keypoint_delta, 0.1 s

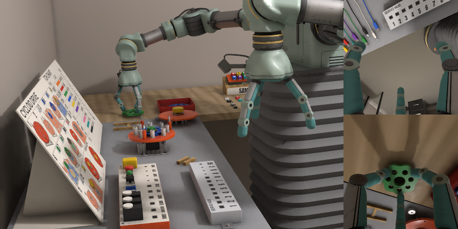R -181 463 2083, 0 100 0, 100 0 1, 61, tips 0 -32 147, 27 16 147, -45 26 147. L 183 285 1079, 0 100 0, -21 0 98, 142, tips 0 82 147, 71 -41 147, -71 -41 147. Base. Camera 494, -1 23 97, 100 6 0

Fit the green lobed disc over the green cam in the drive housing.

R501488501514500500485501500t500507498i490494497m509495499 L500500500 B500500500
